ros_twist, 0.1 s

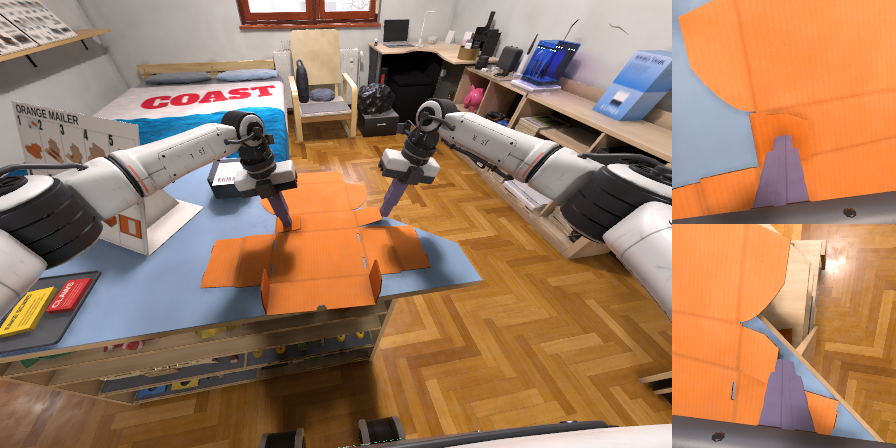R 599 -191 32, 0 25 -97, 0 -97 -25, 0. L 598 78 20, 0 -17 -99, 0 -99 17, 0. Base. Head -6 46. Camera 150 -9 464, 69 -7 -72, -10 -99 0

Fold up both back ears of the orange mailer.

right_twist: {linear: {x: -0.002, y: 0.058, z: 0.001}, angular: {x: 0.69, y: 0.00, z: -0.01}}
right_gripper: {position: 0.000}
left_twist: {linear: {x: 0.000, y: 0.000, z: 0.000}, angular: {x: 0.00, y: 0.00, z: 0.00}}
left_gripper: {position: 0.000}
cmd_vel: {linear: {x: 0.000, y: 0.000}, angular: {z: 0.00}}
head: {pan: 0.00, tilt: 0.00}
